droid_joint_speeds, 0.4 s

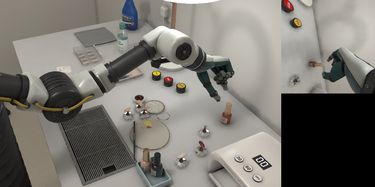R joints 55 -6 62 -12 -60 -38, 748 -219 116, 31 -47 -82, 86 51 3, 25, tips 15 19 124, 15 74 125, 7 43 74, -10 40 66, -21 39 59. Torso joints 258. Camera 230 -758 656, 35 71 -61, 90 -44 0

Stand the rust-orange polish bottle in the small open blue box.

[0.11, -0.01, -0.25, -0.04, 0.12, 0.05, 0.74, 0.000, 0.000, 0.000, 0.000, 0.000, 0.000, 0.000, 0.000, 0.000, 0.000, 0.000, 0.000, 0.000, 0.000, 0.000, 0.000]
